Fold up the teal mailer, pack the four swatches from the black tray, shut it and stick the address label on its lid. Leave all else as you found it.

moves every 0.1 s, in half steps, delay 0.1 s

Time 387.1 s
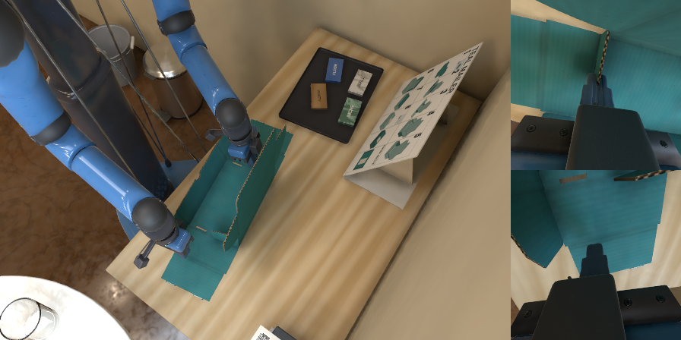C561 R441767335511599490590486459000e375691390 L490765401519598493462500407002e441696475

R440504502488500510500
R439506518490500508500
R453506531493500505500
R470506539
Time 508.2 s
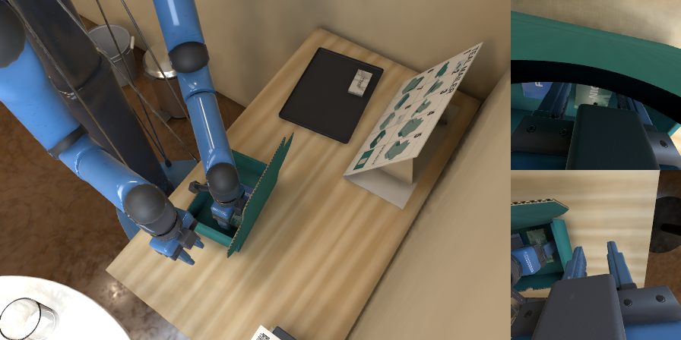C561 R458730324523597488455500411032e386695381 L475772363500600500455500411061e454690437

hold
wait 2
L500490500
L498470500
L498456502
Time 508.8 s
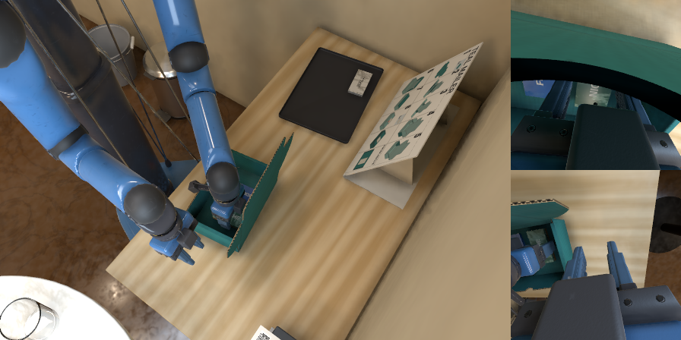C561 R458730324523597488455500411032e386695381 L475769363500600500455500411061e453690438

L499450504
L502446511500498500500
L505440524500496500500
L509446538502494500500
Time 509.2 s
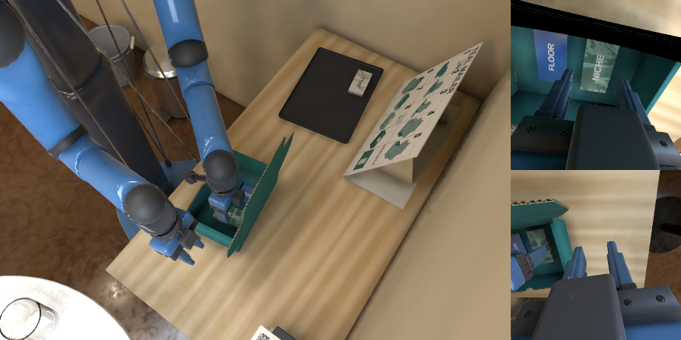C561 R458730324523597488455500411032e386695381 L475756366500600500456500410061e452692443

L510458549502492500500
L515472558500488500500
L521484566500484500500
L528490573502482500500
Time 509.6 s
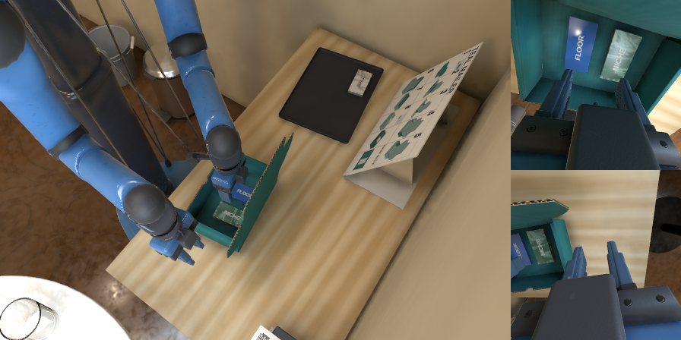C561 R458730324523597488455500411032e386695381 L479749380500600500466500406061e450695453

L532490582502482500500
L535490589500480500500
L537492591500478500500
L542494592502478498500
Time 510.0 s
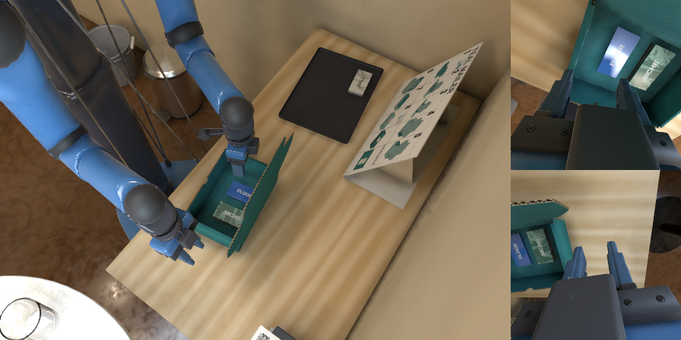C561 R458730324523597488455500411032e386695381 L486747397499600499479499402061e446696466

L549496592502478498500
L552500586502476498500
L552502578503472496500
L550502573501466494500
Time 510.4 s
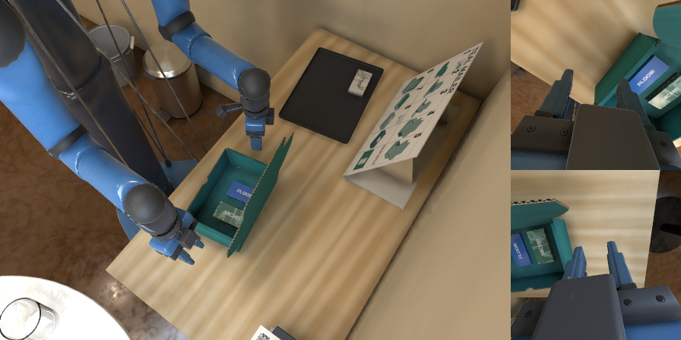C561 R458730324523597488455500411032e386695381 L497747416500600500498500400061e441696473

L546502573501464494500
L545502570503464495500
L545504568503464495500
L550504567503464495500
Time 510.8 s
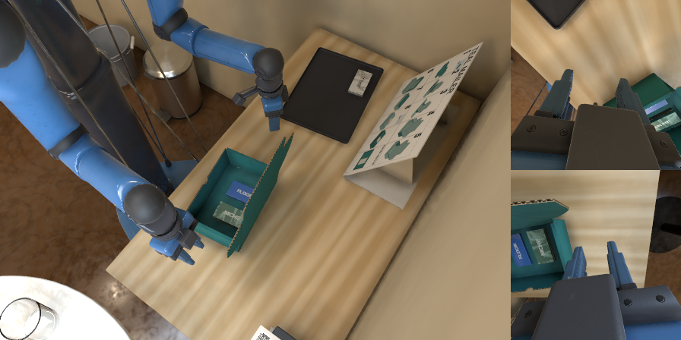C561 R458730324523597488455500411032e386695381 L507747432503600501525500403061e437696473

L555504562503464495500
L560506557503464495500
L564506556503464495500
L569506551503466495500
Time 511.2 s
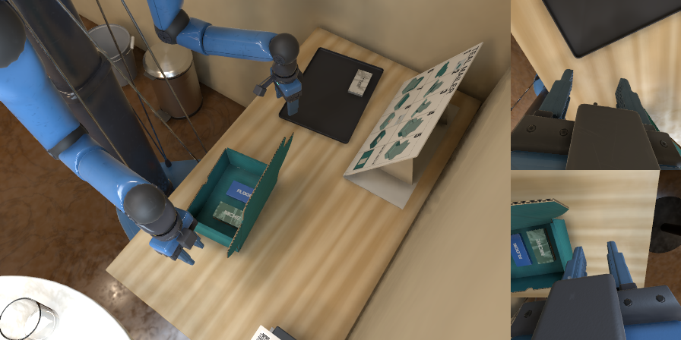C561 R458730324523597488455500411032e386695381 L519748445506600504551500414061e441696470

L572508547503472496500
L572510545503476496500
L573512543503478496500
L573514543503480496500
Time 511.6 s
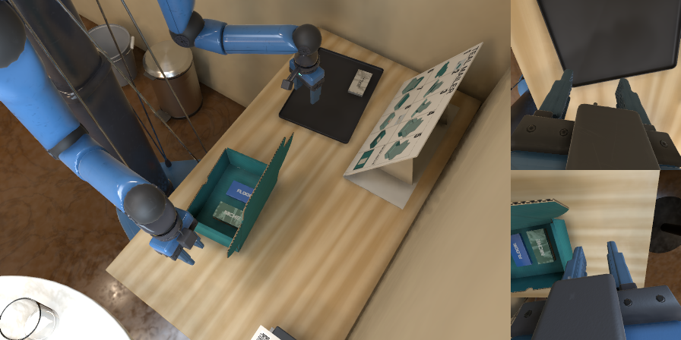C561 R458730324523597488455500411032e386695381 L535751455507600507567500426061e452696467

L572518545505480497500
L572520545505482497500
L569520541502482498500
L568520538502482498500
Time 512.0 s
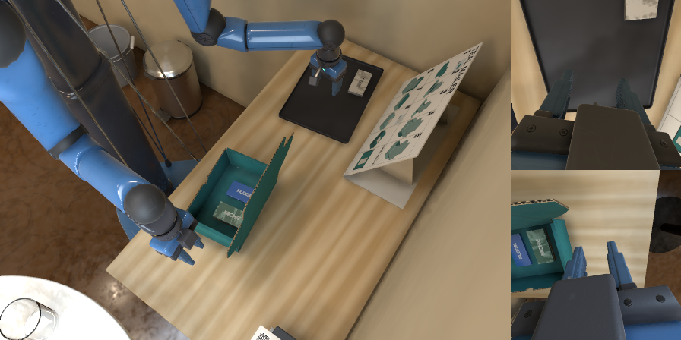C561 R458730324523597488455500411032e386695381 L551755465507599510577501436061e467693467

L566518538503484496500
L562518537503486496500
L558520534500486498500
L557520532500486498500
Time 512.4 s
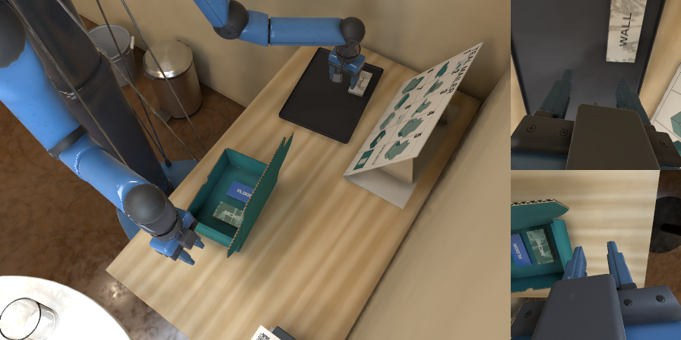C561 R458730324523597488455500411032e386695381 L565760473507599512584501446061e482688468

L555518532502486498500
L549516528502488498500
L545514528501490496500
L532510521500492498500
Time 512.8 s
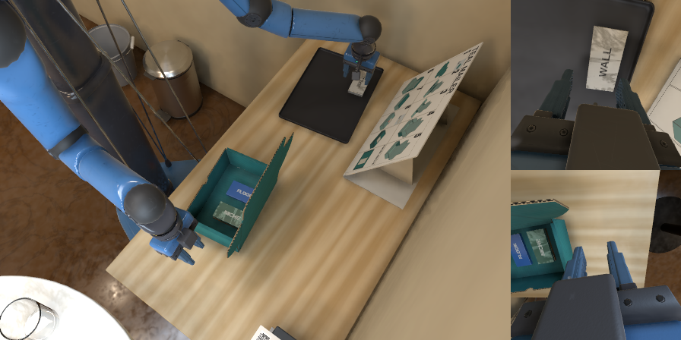C561 R458730324523597488455500411032e386695381 L576764480506599514589501454061e496680470

L514504509
L504498501
hold
hold
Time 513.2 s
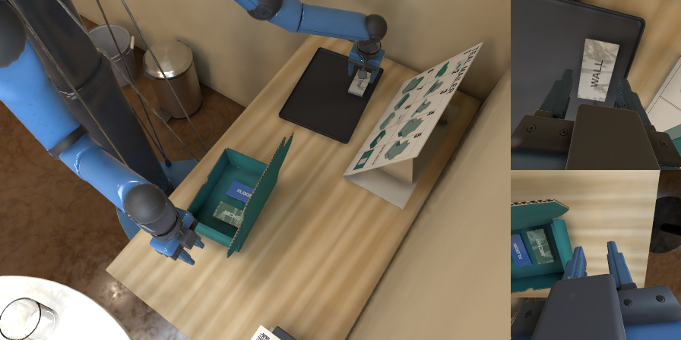C561 R458730324523597488455500411032e386695381 L578765481506599514590501455061e500678470

hold
L500516500
L500532500
L502536500
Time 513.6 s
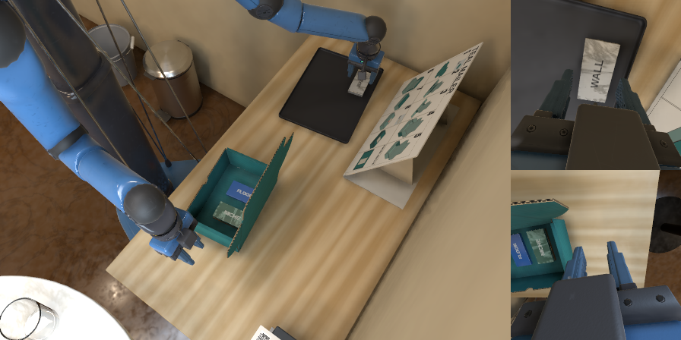C561 R458730324523597488455500411032e386695381 L578768481506599514589501455061e502676470

L502534500
L500522500
L500510500
L500504500
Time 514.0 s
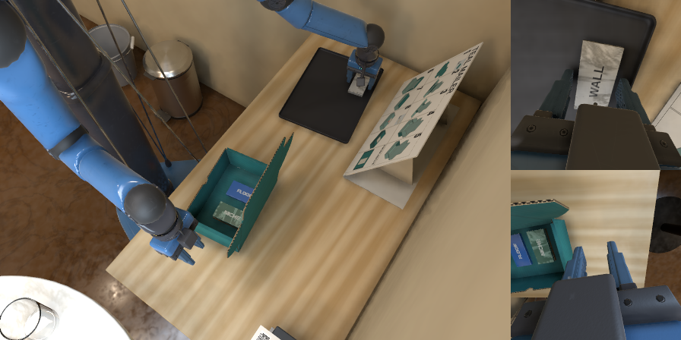C561 R458730324523597488455500411032e386695381 L578774481506599514589501455061e509670471

hold
hold
L498500500500500500495
hold
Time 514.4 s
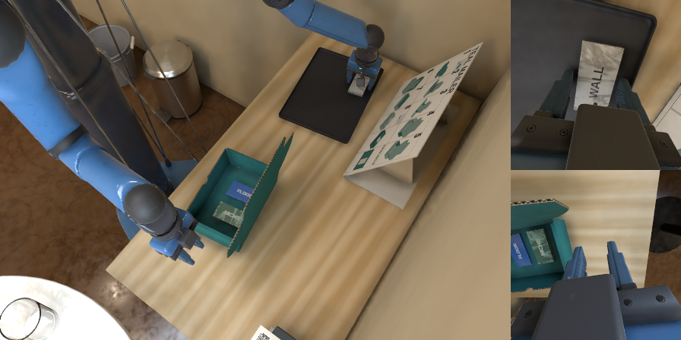C561 R458730324523597488455500411032e386695381 L578774481506599514589500455061e509669471

hold
hold
hold
L500498502500500500495
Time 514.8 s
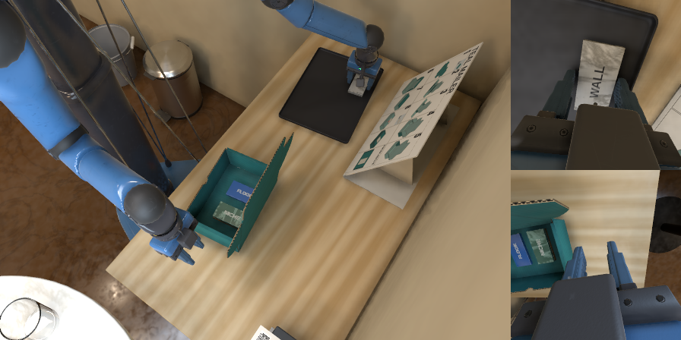C561 R458730324523597488455500411032e386695381 L578774481506599514589501455056e509669471

hold
L500500500500500500495
hold
hold
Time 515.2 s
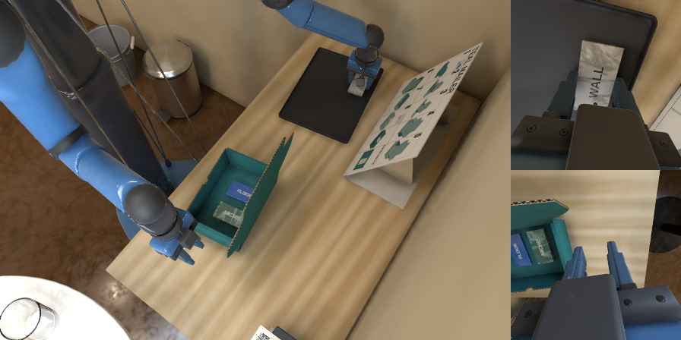C561 R458730324523597488455500411032e386695381 L578774481506599514589500455050e509669471

hold
L500500500500500500495
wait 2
L500482500
L500464500
L500458502
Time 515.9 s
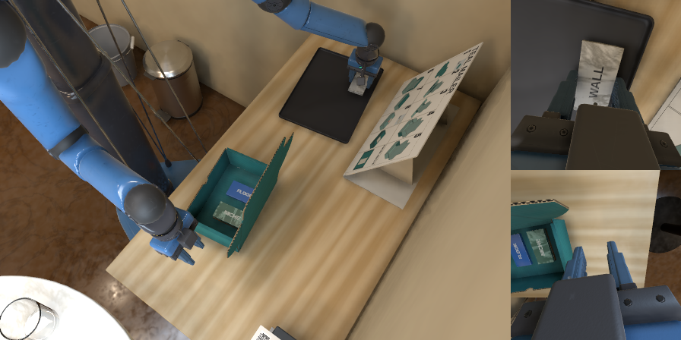C561 R458730324523597488455500411032e386695381 L578770481506599514589500455049e503675471

L500458500500502500500
L495464497500506500500
L487472493500512500500
L478474487500514500500
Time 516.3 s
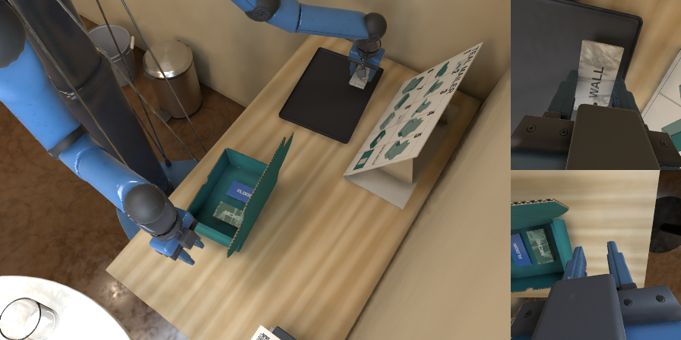C561 R458730324523597488455500411032e386695381 L577762480507599513587500451049e496680470

L469474481502514500500
L457476473502514500500
L446478466500514500500
L436478463500516500500
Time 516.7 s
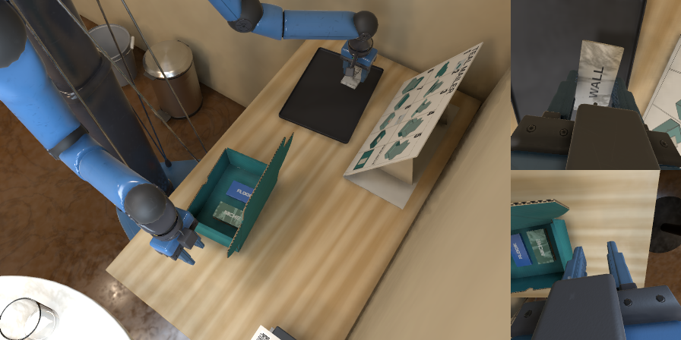C561 R458730324523597488455500411032e386695381 L568757475509599513581500442049e483688468

L429476457500516500500
L422478453500516502500
L418482451500518502500
L417486448500518500500
